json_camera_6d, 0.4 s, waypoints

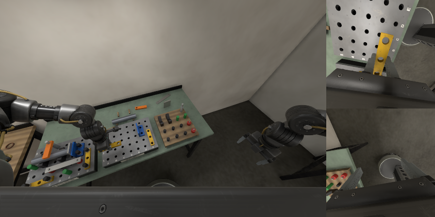R 451 226 570, 0 63 78, 42 71 -57, 110. L -324 229 660, 0 63 78, 35 73 -59, 28. Base. Head 0 51. Camera 812, 0 -63 -78
{"right": {"position": [0.451, 0.226, 0.570], "rotation": [0.908, -0.326, 0.263, 0.419, 0.707, -0.570], "gripper": 0.110}, "left": {"position": [-0.324, 0.229, 0.660], "rotation": [0.936, -0.271, 0.223, 0.351, 0.728, -0.588], "gripper": 0.028}, "base": [0.000, 0.000, 0.000], "head": [0.001, 0.892]}

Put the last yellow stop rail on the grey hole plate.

{"right": {"position": [0.451, 0.227, 0.569], "rotation": [0.908, -0.326, 0.263, 0.418, 0.708, -0.569], "gripper": 0.110}, "left": {"position": [-0.319, 0.265, 0.675], "rotation": [0.936, -0.271, 0.223, 0.351, 0.729, -0.588], "gripper": 0.014}, "base": [0.000, 0.000, 0.000], "head": [0.001, 0.892]}
